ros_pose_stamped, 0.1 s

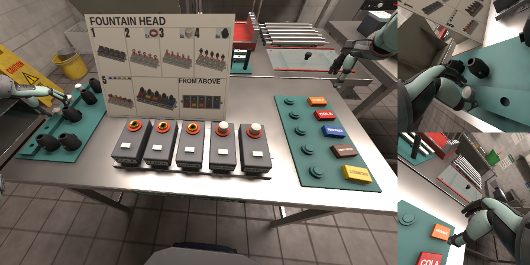R 678 -370 116, 0 0 -100, 96 -26 0, 59, tips 13 3 105, 18 75 105, 4 75 105. L 560 544 36, 0 0 -100, -74 67 0, 43, tips 13 -11 105, 18 -67 105, 3 -67 105. Base. Head 5 37. Camera 226 8 404, 59 7 -81, 9 -100 -3
right_pose: {position: {x: 0.6781, y: -0.3699, z: 0.1162}, orientation: {x: 0.795, y: 0.606, z: -0.001, w: 0.001}}
right_gripper: {position: 0.0592}
right_thumb: {thumb_x: 0.0127, thumb_y: 0.0033, thumb_z: 0.1048}
right_index: {index_x: 0.0181, index_y: 0.0751, index_z: 0.1055}
right_middle: {middle_x: 0.0038, middle_y: 0.0750, middle_z: 0.1053}
left_pose: {position: {x: 0.5601, y: 0.5437, z: 0.0360}, orientation: {x: 0.408, y: -0.913, z: 0.002, w: 0.001}}
left_gripper: {position: 0.0431}
left_thumb: {thumb_x: 0.0131, thumb_y: -0.0114, thumb_z: 0.1045}
left_index: {index_x: 0.0175, index_y: -0.0670, index_z: 0.1051}
left_middle: {middle_x: 0.0031, middle_y: -0.0670, middle_z: 0.1050}
base: {forward: 0.0000, left: 0.0000, turn_left: 0.000}
head: {pan: 0.090, tilt: 0.648}

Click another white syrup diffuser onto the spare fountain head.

right_pose: {position: {x: 0.6782, y: -0.3698, z: 0.1161}, orientation: {x: 0.795, y: 0.606, z: -0.001, w: 0.001}}
right_gripper: {position: 0.0593}
right_thumb: {thumb_x: 0.0128, thumb_y: 0.0030, thumb_z: 0.1047}
right_index: {index_x: 0.0180, index_y: 0.0753, index_z: 0.1055}
right_middle: {middle_x: 0.0038, middle_y: 0.0749, middle_z: 0.1053}
left_pose: {position: {x: 0.5595, y: 0.5443, z: 0.0351}, orientation: {x: 0.408, y: -0.913, z: 0.002, w: 0.001}}
left_gripper: {position: 0.0264}
left_thumb: {thumb_x: 0.0131, thumb_y: -0.0220, thumb_z: 0.1045}
left_index: {index_x: 0.0175, index_y: -0.0569, index_z: 0.1051}
left_middle: {middle_x: 0.0031, middle_y: -0.0569, middle_z: 0.1050}
base: {forward: 0.0001, left: -0.0002, turn_left: 0.000}
